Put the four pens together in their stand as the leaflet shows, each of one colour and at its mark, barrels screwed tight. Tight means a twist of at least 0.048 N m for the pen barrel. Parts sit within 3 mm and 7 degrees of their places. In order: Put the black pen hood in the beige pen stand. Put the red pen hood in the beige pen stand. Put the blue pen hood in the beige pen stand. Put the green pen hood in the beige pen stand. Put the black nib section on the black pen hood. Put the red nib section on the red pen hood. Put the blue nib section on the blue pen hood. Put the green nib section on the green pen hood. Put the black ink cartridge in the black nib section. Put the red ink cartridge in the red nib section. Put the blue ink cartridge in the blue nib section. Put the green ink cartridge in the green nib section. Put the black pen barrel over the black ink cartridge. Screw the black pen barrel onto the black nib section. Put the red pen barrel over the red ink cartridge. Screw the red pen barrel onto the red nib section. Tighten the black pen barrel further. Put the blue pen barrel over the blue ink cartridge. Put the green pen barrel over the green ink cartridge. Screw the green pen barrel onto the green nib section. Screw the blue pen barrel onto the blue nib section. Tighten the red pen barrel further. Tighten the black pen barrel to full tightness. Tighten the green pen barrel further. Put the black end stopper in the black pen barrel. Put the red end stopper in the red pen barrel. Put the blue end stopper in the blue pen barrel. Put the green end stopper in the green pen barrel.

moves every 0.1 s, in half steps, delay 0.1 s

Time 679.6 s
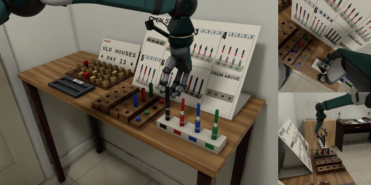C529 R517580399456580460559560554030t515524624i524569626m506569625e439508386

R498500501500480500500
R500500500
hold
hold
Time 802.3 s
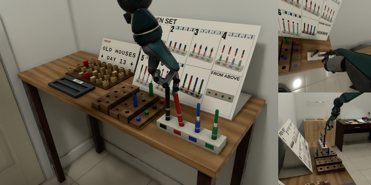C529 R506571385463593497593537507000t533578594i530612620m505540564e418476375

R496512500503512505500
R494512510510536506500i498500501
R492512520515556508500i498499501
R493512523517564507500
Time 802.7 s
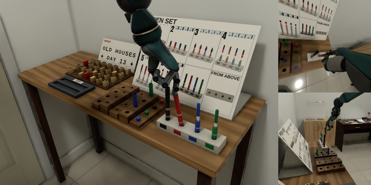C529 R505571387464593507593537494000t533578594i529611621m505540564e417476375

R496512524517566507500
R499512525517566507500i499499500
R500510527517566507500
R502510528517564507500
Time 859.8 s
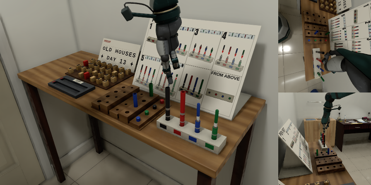C529 R521562385524578443504558581000t533578594i528610621m505540564e425484380

R516498532479396497500
R516500532479398497500
R510504535479398497500
R506506535480402496500
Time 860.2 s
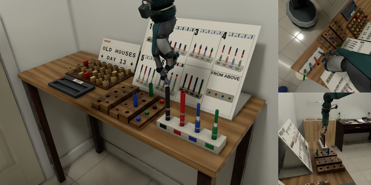C529 R526561393562570464453570554000t533578594i528610621m505540564e424484383

R501504529483416497500
R499500521488438497500
R499498512493464499500
hold
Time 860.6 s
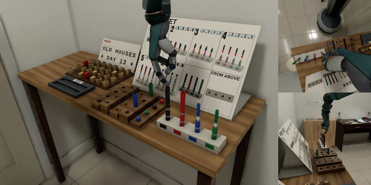C529 R527562400575566498434575510000t533578594i528610621m505540564e423482384

hold
R500502500
hold
hold
hold
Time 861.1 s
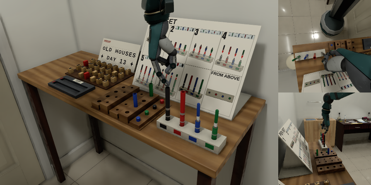C529 R527562401575566501434575505000t533578594i528610621m505540564e423482384

R501504502
R501508502
R501510502
R500510500
R498508501
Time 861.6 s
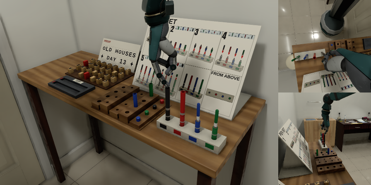C529 R527563401575566501434575505000t533578594i528610621m505540564e423483384

R498506501
R501506502
R501508502
R501508502
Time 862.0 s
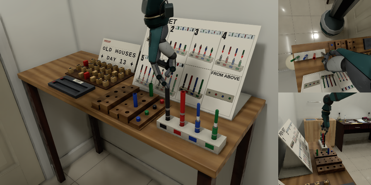C529 R527564401575566501434575505000t533578594i528609622m505540564e423483385

R500508500i501503499
R502508499i501504498
Ri501505498
Ri500506498
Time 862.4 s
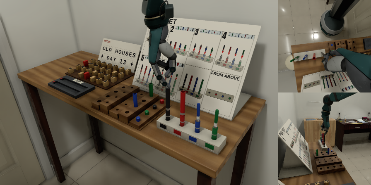C529 R527565401575566501434575505000t533578594i529606622m505540564e424483385

hold
Ri500507498
Ri500507497
Ri500507497
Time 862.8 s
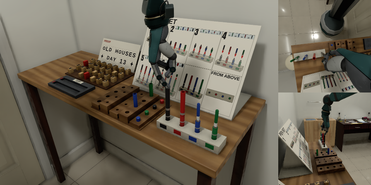C529 R527565401575567501433574505000t533578594i529608622m505540564e424483385

R493508499500500496500i500507497
R485510496501500493500i500507497
R480510496501500493500
R479512494501500493500i500508497
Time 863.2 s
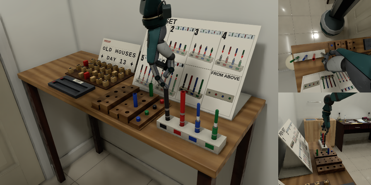C529 R525565401576565502435576505000t533578594i529608622m505540564e422481384

R482512495501500493500
R482512495
R484514494502500495500i501510496
R481514494502500495500
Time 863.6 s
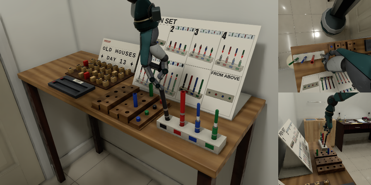C529 R521565400578563502437578506000t533578594i528606623m505540564e418477383

R477514493502502495500i502513495
R479514493i503516493
R484514494501500497500i504519492
Ri505521492
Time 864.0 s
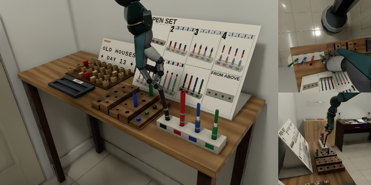C529 R518565399581559502441580507000t533578594i526599625m505540564e414474382

hold
R494510496i506523491
Ri507525490
Ri507526490
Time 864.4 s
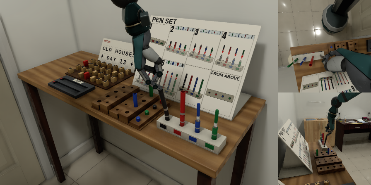C529 R518566399581558503442581507000t533578594i526598624m505540564e414474382

Ri507527489
Ri508528488
R495512494498500505500i508529486
R505512496499504512500i508530485
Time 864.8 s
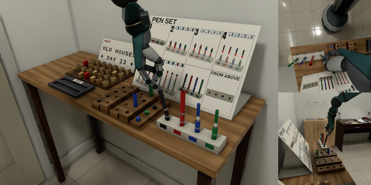C529 R518565399581558503442581507000t533578594i527601624m505540564e414474382

R515512495499510516500i508531484
R514514489503524516500i508529485
R510516480506540513500i507528484
R503518474509550509500i507526484
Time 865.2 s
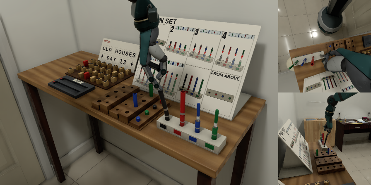C529 R521565398576565494437576516000t533578594i529608623m505540564e418478383

R499518471510554506500i507526482
R495518471511554504500i507525483
R493518472511554504500i508525483
R490520471511552504500i508521485
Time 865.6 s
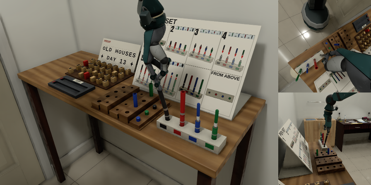C529 R521565393567568472446572544000t533578594i528614621m505540564e421480383

R488522470511552504500i509522483
R487522469511552504500i510521484
R487522469511552504500i510519486
R485522469509552505500i510515489
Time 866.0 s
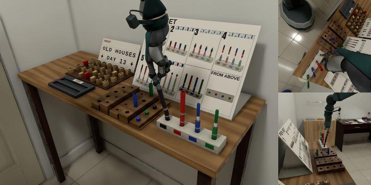C529 R519565389552572454467566567000t533578594i527618617m505540564e422481381

R483522470511552504500i511513491
R482522473510552502500i511512492
R481522474510552502500i511511492
R481524476509550505500i511510493
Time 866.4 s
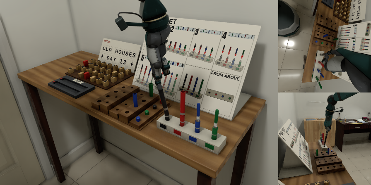C529 R516566385531577444495560580000t533578594i528619617m505540564e421480380

R482524477509548505500i511509494
R488522479504530505500i510508494
Ri509507495
hold
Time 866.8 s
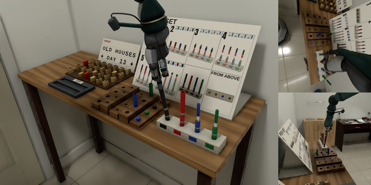C529 R512567384514581442518555582000t533578594i530619617m505540564e421479379

Ri508504497
Ri508503497
Ri508503498
Ri508503498
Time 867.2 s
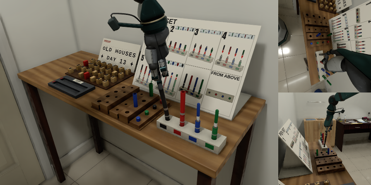C529 R512567384514581443518555582000t533578594i530617618m505540564e421479379

Ri508502498
Ri508504497
R492520479502512504500i507502498
R484522477506534504500i507502499
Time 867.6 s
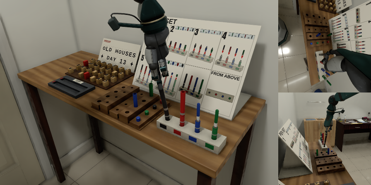C529 R512567385514581443519555582000t533578594i530615619m505540564e421479379

R477524476510548506500i507501499
R474524479510554506500i506501499
R474524484510554506500i506503498
R473522486510554506500i506500500
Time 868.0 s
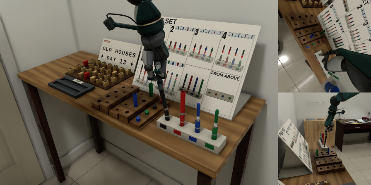C529 R507568384494585448547548574000t533578594i530614619m505540564e419478378

R472522489511556508500i505499501
R473522491511556508500
R473522495511556508500i503497502
R475522499511556508500i503498501
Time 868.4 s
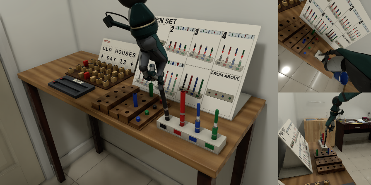C529 R502570386475589463573543554000t533578594i532616619m505540564e417475378

R479522502511556508500i502496502
R480520505512556510500i501494503
R482520509512556510500
R484520512512556510500i499492503
